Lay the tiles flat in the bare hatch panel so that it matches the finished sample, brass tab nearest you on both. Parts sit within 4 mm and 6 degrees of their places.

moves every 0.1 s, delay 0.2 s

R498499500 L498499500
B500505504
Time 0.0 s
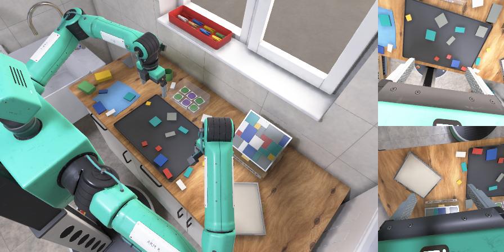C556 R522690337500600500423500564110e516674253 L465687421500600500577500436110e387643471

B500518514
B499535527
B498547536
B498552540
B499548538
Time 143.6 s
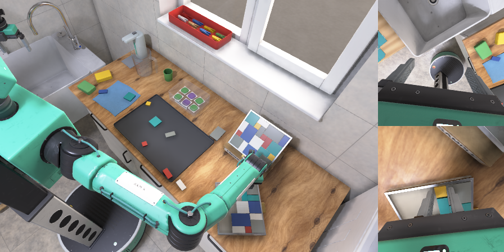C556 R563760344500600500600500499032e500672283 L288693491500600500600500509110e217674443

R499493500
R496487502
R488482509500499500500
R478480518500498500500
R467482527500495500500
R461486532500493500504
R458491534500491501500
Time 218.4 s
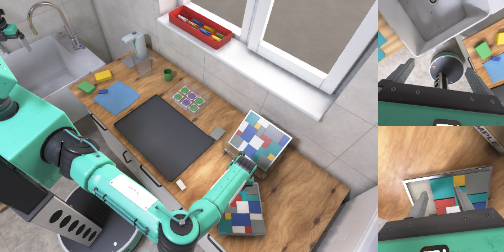C556 R550755340500600500600500504059e493663274 L289693491500600500600500509110e217674443

R444494505500483501500
R443498504500483501494
R444500505500482501500
R443503505500482501497
R443507504500482501500
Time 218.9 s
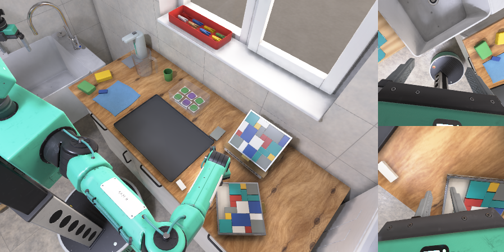C556 R523751343501600500594499533039e486657266 L288693491500600500600500509110e217673443

R445510504500483500500e497497497
R453515503500485501500e502502501
R464519503501488501500e506505505
R479518501500493501500
R491514500500497500500
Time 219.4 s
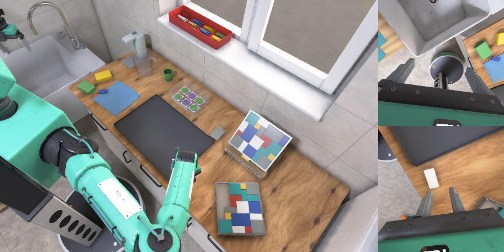C556 R496756345500600500580500559036e485655266 L288693491500600500600500509110e217673443

R498508499500499500500
hold
hold
hold
hold
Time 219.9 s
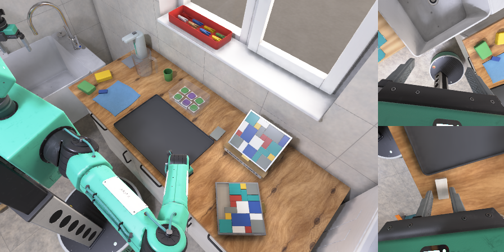C556 R493761346500600500577500563036e487657267 L288693491500600500600500509110e217673443

hold
hold
R501500499
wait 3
R499502501500501500500
R499504502500502500500
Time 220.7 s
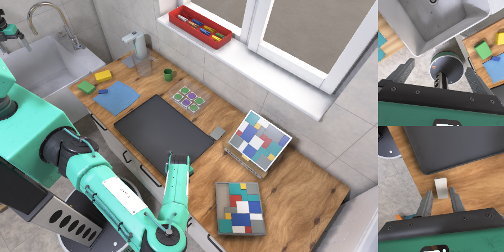C556 R493762345500600500577500563036e487657267 L288693491500600500600500509110e217673443

R500506501500503500500
R500507501
R499506500
R499504499
hold
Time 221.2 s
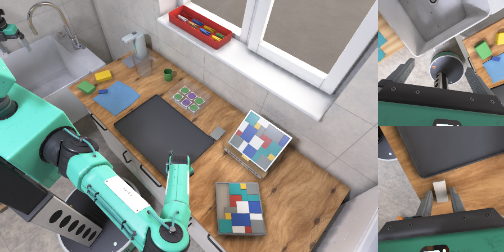C556 R493765347500600500579500561036e489658269 L288693491500600500600500509110e217673443

hold
R499499500500500500484
hold
hold
R500500499
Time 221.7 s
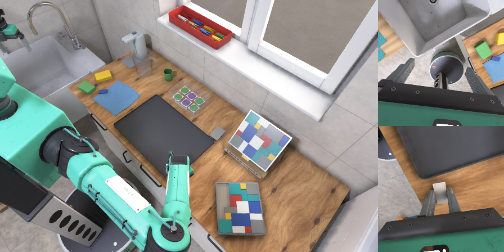C556 R493765347500600500579500561025e489659269 L288693491500600500600500509110e217673443

R500500499501500500495
hold
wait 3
R500494499500501500500
R502488498500502500500
R509481492500505500500
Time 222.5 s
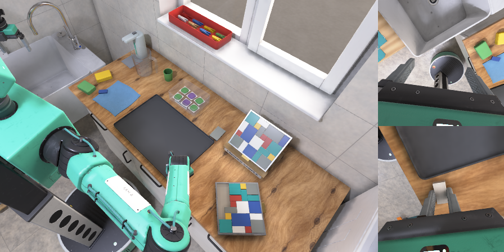C556 R493765346500600500580500560025e489658269 L288694492500600500600500509110e217673443

R518477486500509500500
R528478479500513500500
R535483474500515500500e481489485
R539487471500516500500e483492487
R540490470500516500500e487494490
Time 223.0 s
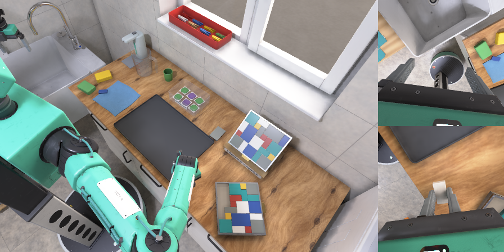C556 R504755339500600500589500545025e481652262 L288694491500600500600500509110e217673443

R540492470500517499500e491495494
R540494469500517499500e494498496
R540497469500516500500e498501498
R540501470500516500500e501502501
R534509474500514499500e506505504
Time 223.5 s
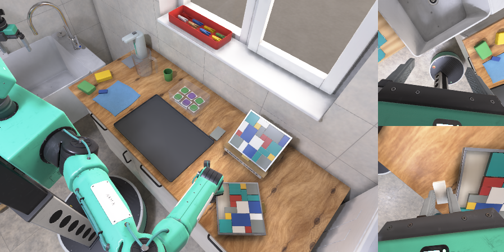C556 R525751323499600500599500517025e476650259 L288693492500600500600500509110e217673443

R526515481499511499500e508507505
R515515489499507499500
R505513495
R500506499500501500500
hold
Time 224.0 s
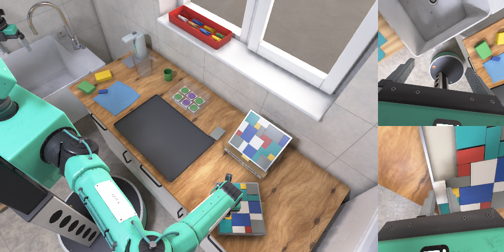C556 R537758315500600500600500500025e480653261 L289693491500600500600500509110e217674443

hold
R499499499
hold
hold
hold
R498499500
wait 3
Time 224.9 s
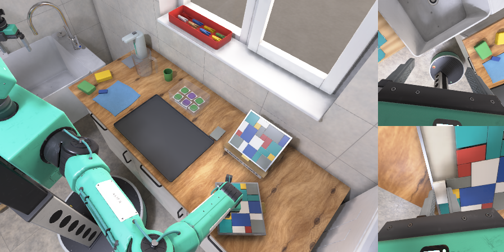C556 R537758315500600500600500500025e480653261 L288693491500600500600500509110e217674443

R500500499
R500501498
R500502499
R500502499
R500502499
hold
